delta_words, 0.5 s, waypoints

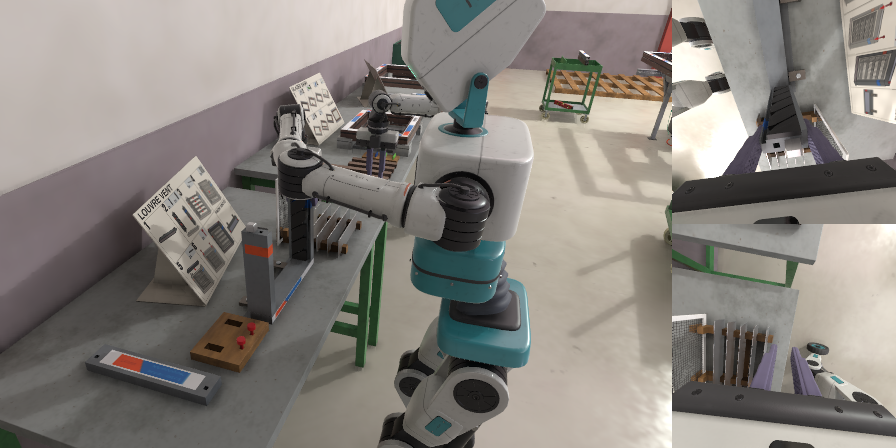R 143 587 1423, 0 100 0, 96 0 -29, 26. L -85 554 1185, 7 97 23, -95 0 31, 66. Base. Camera 772, 1 47 88, 100 -2 0

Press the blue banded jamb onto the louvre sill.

R right 0 L down 13 near 1 tipaway 0 close 10 B500500500
